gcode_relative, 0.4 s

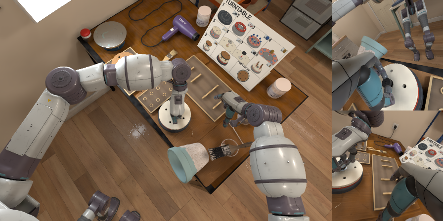R 866 -249 868, -12 12 -99, 74 68 0, 85, tips 21 -14 152, 21 130 153, 9 54 93. L 758 -62 816, 1 -2 -100, 84 54 0, 12, tips 25 -35 134, 26 -78 136, 9 -56 78. Base. Camera 481 -184 1695, 29 18 -94, 51 -86 -1

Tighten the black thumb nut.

T2 G91 G1 X-1.2 Y0.8 Z-0.6 A0.0 B0.1 C-27.0 S0.0
T2 M100 (index) -0.9 -1.0 0.9
